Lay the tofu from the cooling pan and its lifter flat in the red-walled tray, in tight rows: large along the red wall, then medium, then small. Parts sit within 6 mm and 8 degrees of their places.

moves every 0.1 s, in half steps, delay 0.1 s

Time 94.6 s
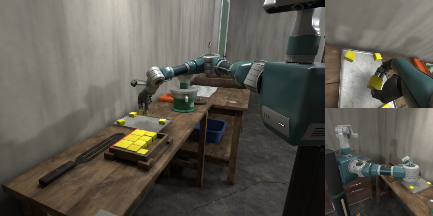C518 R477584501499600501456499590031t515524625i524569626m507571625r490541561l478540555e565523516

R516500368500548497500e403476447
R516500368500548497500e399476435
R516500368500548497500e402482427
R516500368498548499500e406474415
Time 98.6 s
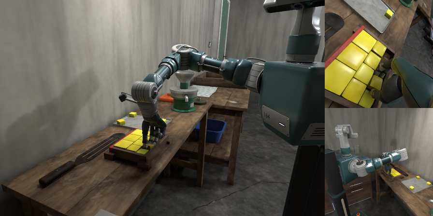C518 R488593424488595471543531585034t515522625i524571626m507572625r490541561l478540555e524513480

Rt500497500
Rt500498500i500502500m499500500r500500502l500500501
Rt500499500m500499500l500499502
Rr500499503l501499503
Rr500500502
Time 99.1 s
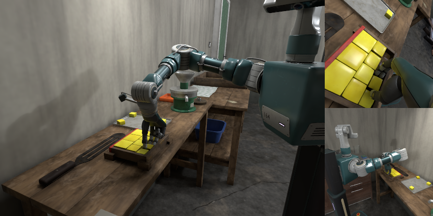C518 R488593424488595471543531585039t515519625i524574626m506574625r490541562l478540556e524513480

Rt500501500r500500502
Rr500500502l500500501
Rl500500501
R500498493500496500500
R498498489500494500500
R497498488500494500500
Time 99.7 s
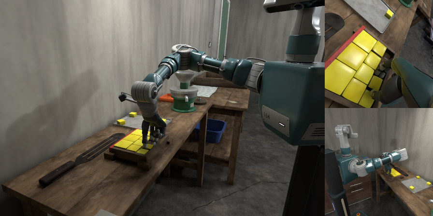C518 R487593424489595471542531585038t515520625i524574626m507573625r490540566l479539559e524513480

R497498490
hold
hold
hold
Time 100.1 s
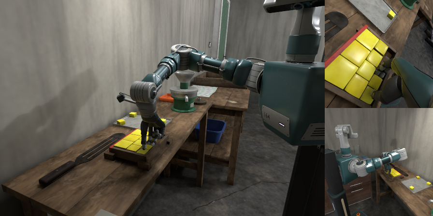C518 R487593422490595471540531586038t515520625i524574626m507573625r490540566l479539559e523513479

R503498500t500496500i500503500m500504500
R503494502e501494498
R503476502e506484502
R503458500
R504452498
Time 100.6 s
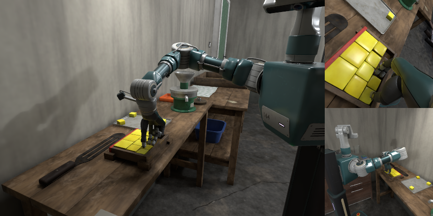C518 R487590423489595471540531586045t515517625i524577626m507577625r490540566l479539559e523511479

R500460503t500499500i500502500m500501500
R484476533504490498500t500493500i500507500m500507500
R469490567507480497500t500488500i500513500m500512500
R458498593508468499500t500484500i500516500m500516500
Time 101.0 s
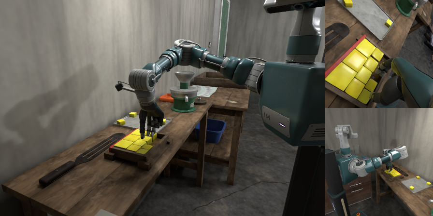C518 R484583428492596472536529589053t515513625i524581626m507581625r490540566l479539559e525508481

R453498602511460498500t500484500i500515500m500515500e524498532
R451498603514456501500
R451498603516452502500
R451498605516448502500
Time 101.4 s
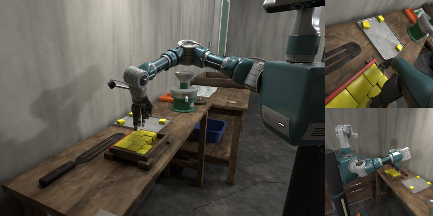C518 R474583449500598478509522597088t515495625i524599626m507598626r490540566l479539559e531508488

R451498605515448503500
R451498605515448506500
R451498603515448506500
R452498604514450508500e534530539
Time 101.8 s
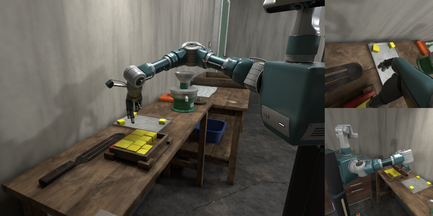C518 R464583472504599489472512595089t515494625i524599626m507599626r490540566l479539559e537510496

R452502604513452509500e536530539
R455512600510458510500
R460522590509464509500
R473534562505474506500
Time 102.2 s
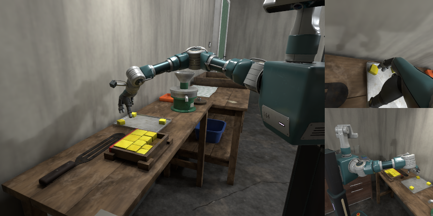C518 R453585494502600497442503581089t515494625i524599626m507599626r490540566l479539559e544515503

R487536532504484505500
R495524511502492504500
hold
hold
